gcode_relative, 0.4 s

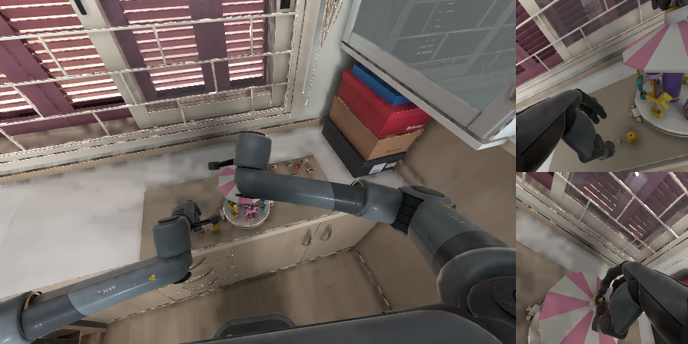R 540 -18 226, 1 0 -100, 100 0 1, 8, tips 17 28 108, 25 61 109, 6 44 75, -13 40 67. L 446 145 109, 8 -16 -98, -93 -36 -2, 43, tips 17 -17 123, 26 -77 125, 6 -77 125, -13 -41 66. Base. Camera 126 -9 730, 63 -7 -78, -12 -99 0

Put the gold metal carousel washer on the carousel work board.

T1 G91 G1 X0.1 Y0.0 Z1.9 A0.0 B0.0 C0.0 S0.0
T1 M100 (thumb) 0.4 2.1 -1.6
T1 M100 (index) -0.3 -1.9 -1.7
T1 M100 (middle) 0.0 -0.1 -4.1
T1 M100 (ring) 0.0 0.0 -4.1
